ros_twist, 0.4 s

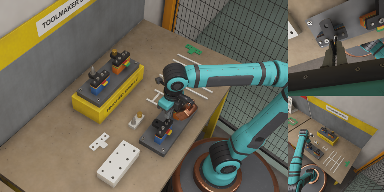R 350 166 161, 0 -1 -100, -28 -96 1, 6. Camera 147 1043 1292, 22 -62 -76, -91 -41 7

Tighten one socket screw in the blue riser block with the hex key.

twist: {linear: {x: 0.002, y: -0.001, z: 0.001}, angular: {x: 0.01, y: 0.00, z: -1.35}}
gripper: {position: 0.000}
